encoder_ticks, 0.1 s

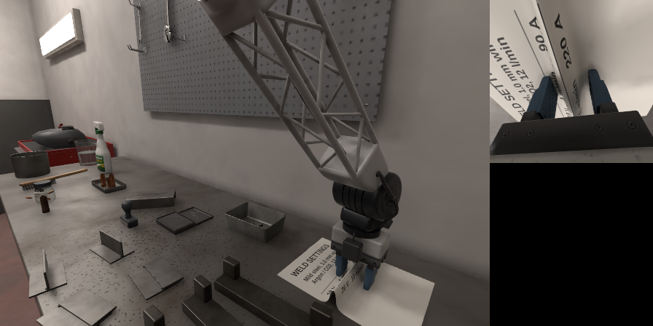R joints 15 10 22 103 0 44 -12, 752 -191 913, 0 0 -100, -4 -100 0, 46. Camera 266 -312 1266, 72 65 -24, 67 -74 0
2214,2166,2302,3219,2048,2552,1908,46

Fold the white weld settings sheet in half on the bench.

2214,2167,2302,3219,2045,2552,1908,45
